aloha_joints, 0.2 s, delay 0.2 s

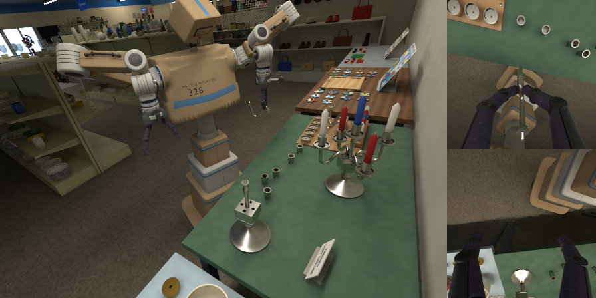R joints 141 51 -123 135 -75 26 64, 288 -322 234, 0 0 -100, -25 97 0, 126, tips 0 -74 146, 0 74 147. L joints 132 25 -110 125 -68 28 -42, 311 186 243, 0 1 -100, 63 -78 -1, 4, tips 0 10 145, 0 -12 146. Torso joints 481. Base. Camera 1073 -458 637, -76 39 -53, 52 85 -12
[2.298, 0.435, -1.925, 2.181, -1.181, 0.488, -0.735, 0.04, 0.000, 0.010, 0.145, 0.000, -0.012, 0.146, 2.464, 0.895, -2.154, 2.350, -1.304, 0.451, 1.113, 1.00, 0.000, -0.074, 0.146, 0.000, 0.074, 0.147, 0.481, 0.000, 0.000, 0.000]

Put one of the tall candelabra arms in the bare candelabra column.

[2.298, 0.364, -1.871, 2.197, -1.147, 0.506, -0.603, 0.00, 0.000, -0.022, 0.125, 0.000, 0.032, 0.112, 2.467, 0.896, -2.153, 2.349, -1.305, 0.454, 1.111, 1.00, 0.000, -0.074, 0.146, 0.000, 0.074, 0.147, 0.480, 0.000, 0.000, 0.000]
